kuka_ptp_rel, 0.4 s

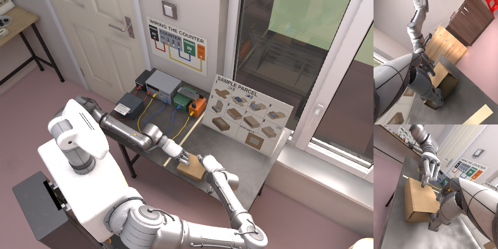R joints 46 42 -80 101 94 -12 -46, 520 5 44, 8 41 -91, 10 90 41, 25, tips 15 22 122, 17 79 123, 7 47 80, -11 44 71. L joints 17 50 -65 114 40 -11 -23, 463 82 41, 35 -36 -86, -11 90 -42, 24, tips 15 -22 122, 17 -79 124, 6 -47 80, -11 -43 71. Torso joints 807. Base. Camera 51 -558 1463, 33 47 -82, 79 -62 -4

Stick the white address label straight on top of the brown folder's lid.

R: PTP_REL {A1 0.12, A2 2.13, A3 3.69, A4 0.79, A5 4.56, A6 -3.67, A7 -3.50}
R: GRIP(24.0)
L: PTP_REL {A1 0.55, A2 6.50, A3 -0.98, A4 3.74, A5 1.86, A6 2.82, A7 0.54}
L: GRIP(23.5)
L: SET_thumb({thumb_x 0.3, thumb_y 1.4, thumb_z 0.0})
